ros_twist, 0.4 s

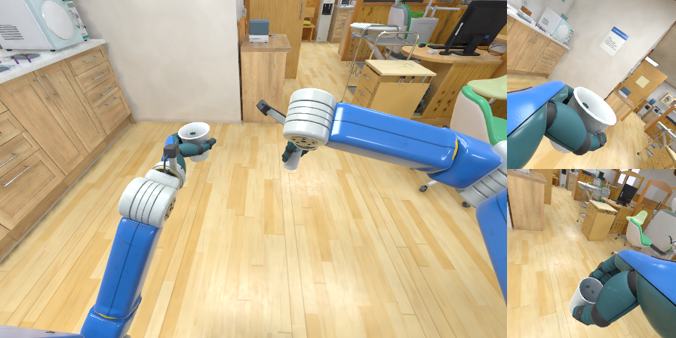R 559 -87 995, 27 26 -93, 69 -72 0, 34, tips 16 20 125, 21 69 126, 4 69 125. L 564 135 1034, 74 -66 -15, -66 -75 0, 23, tips 15 -29 124, 22 -70 125, 4 -63 125. Base. Head 2 42. Camera 135 4 1327, 74 2 -68, 3 -100 0

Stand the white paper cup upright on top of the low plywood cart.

right_twist: {linear: {x: 0.000, y: 0.000, z: 0.000}, angular: {x: 0.00, y: 0.00, z: 0.00}}
right_gripper: {position: 0.019}
right_thumb: {thumb_x: 0.000, thumb_y: 0.000, thumb_z: 0.000}
right_index: {index_x: 0.000, index_y: 0.000, index_z: 0.000}
right_middle: {middle_x: 0.000, middle_y: 0.000, middle_z: 0.000}
left_twist: {linear: {x: 0.000, y: 0.000, z: 0.000}, angular: {x: 0.00, y: 0.00, z: 0.00}}
left_gripper: {position: 0.008}
left_thumb: {thumb_x: 0.000, thumb_y: 0.000, thumb_z: 0.000}
left_index: {index_x: 0.000, index_y: 0.000, index_z: 0.000}
left_middle: {middle_x: 0.000, middle_y: 0.000, middle_z: 0.000}
cmd_vel: {linear: {x: 0.298, y: -0.030}, angular: {z: -0.150}}
head: {pan: 0.00, tilt: 0.00}
